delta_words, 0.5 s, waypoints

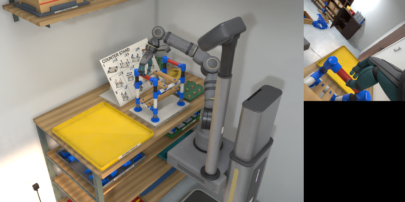R -32 808 1431, 0 100 0, -70 0 -71, 15, tips 13 25 105, 18 52 105, 3 52 105. Base. Camera 1097, 0 57 82, 100 0 0

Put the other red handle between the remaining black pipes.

R right 17 up 82 near 44 open 55t500473499i500528501m500528500 B500500500
